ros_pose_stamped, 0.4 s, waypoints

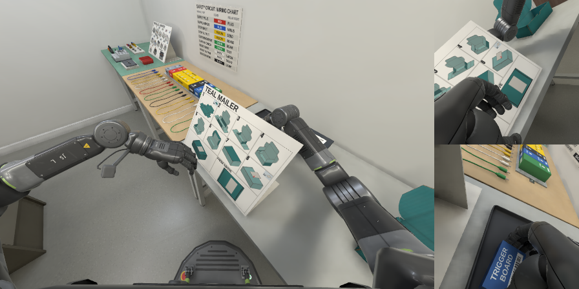R 591 -155 875, -6 12 -99, 90 44 0, 76, tips 15 1 124, 21 92 126, 4 93 125, -12 91 122, -28 90 109. L 342 115 966, 0 -26 -96, 0 96 -26, 38, tips 15 -20 124, 21 -73 125, 4 -73 125, -12 -73 121, -28 -75 109. Base. Camera 92 1 1383, 67 1 -75, 1 -100 0
right_pose: {position: {x: 0.5909, y: -0.1547, z: 0.8745}, orientation: {x: -0.530, y: -0.845, z: -0.036, w: 0.059}}
right_gripper: {position: 0.0761}
right_thumb: {thumb_x: 0.0154, thumb_y: 0.0013, thumb_z: 0.1245}
right_index: {index_x: 0.0210, index_y: 0.0921, index_z: 0.1257}
right_middle: {middle_x: 0.0040, middle_y: 0.0926, middle_z: 0.1250}
right_ring: {ring_x: -0.0124, ring_y: 0.0914, ring_z: 0.1216}
right_little: {little_x: -0.0276, little_y: 0.0898, little_z: 0.1090}
left_pose: {position: {x: 0.3419, y: 0.1146, z: 0.9663}, orientation: {x: 0.000, y: -0.991, z: 0.133, w: 0.002}}
left_gripper: {position: 0.0379}
left_thumb: {thumb_x: 0.0151, thumb_y: -0.0201, thumb_z: 0.1241}
left_index: {index_x: 0.0207, index_y: -0.0729, index_z: 0.1254}
left_middle: {middle_x: 0.0042, middle_y: -0.0731, middle_z: 0.1248}
left_ring: {ring_x: -0.0120, ring_y: -0.0733, ring_z: 0.1212}
left_little: {little_x: -0.0277, little_y: -0.0755, little_z: 0.1091}
base: {forward: 0.0000, left: 0.0000, turn_left: 0.000}

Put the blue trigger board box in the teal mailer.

right_pose: {position: {x: 0.5923, y: -0.1553, z: 0.8799}, orientation: {x: -0.526, y: -0.848, z: -0.036, w: 0.060}}
right_gripper: {position: 0.0611}
right_thumb: {thumb_x: 0.0159, thumb_y: 0.0159, thumb_z: 0.1246}
right_index: {index_x: 0.0210, index_y: 0.0850, index_z: 0.1259}
right_middle: {middle_x: 0.0040, middle_y: 0.0885, middle_z: 0.1248}
right_ring: {ring_x: -0.0123, ring_y: 0.0899, ring_z: 0.1217}
right_little: {little_x: -0.0275, little_y: 0.0893, little_z: 0.1093}
left_pose: {position: {x: 0.3423, y: 0.1142, z: 0.9663}, orientation: {x: 0.000, y: -0.991, z: 0.133, w: 0.001}}
left_thumb: {thumb_x: 0.0154, thumb_y: -0.0205, thumb_z: 0.1241}
left_middle: {middle_x: 0.0033, middle_y: -0.0728, middle_z: 0.1249}
left_ring: {ring_x: -0.0119, ring_y: -0.0726, ring_z: 0.1213}
left_little: {little_x: -0.0278, little_y: -0.0748, little_z: 0.1092}
base: {forward: 0.0005, left: 0.0002, turn_left: 0.000}
